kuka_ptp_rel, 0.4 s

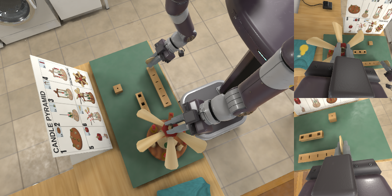R joints 2 60 54 88 -1 -73 0, 438 -200 84, 79 -1 -62, -2 -100 0, 7. L joints 0 14 48 107 -13 -39 4, 510 155 298, 75 -15 -65, -18 -98 1, 17. Torso joints 901. Camera 610 260 932, -10 -33 -94, -92 39 -4

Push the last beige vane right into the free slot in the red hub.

R: PTP_REL {A1 -0.33, A2 -6.99, A3 0.83, A4 6.05, A5 0.31, A6 -0.15, A7 -0.37}
R: GRIP(0.0)
L: PTP_REL {A1 5.16, A2 2.35, A3 -2.32, A4 -0.86, A5 -17.77, A6 -0.25, A7 4.54}
L: GRIP(0.1)
